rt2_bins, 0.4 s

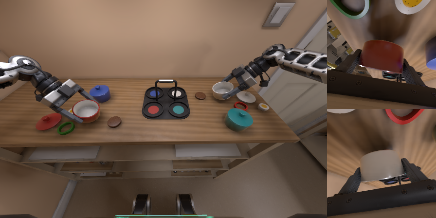R 552 -298 935, 7 56 -82, -99 12 0, 90. L 415 314 936, -11 -56 -82, 98 -19 0, 91. Base. Head 0 48. Camera 119 0 1277, 67 0 -74, 0 -100 0

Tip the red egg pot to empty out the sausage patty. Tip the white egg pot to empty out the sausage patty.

0 127 120 112 190 119 126 69 131 134 112 66 139 127 68 128 128 128 128 128
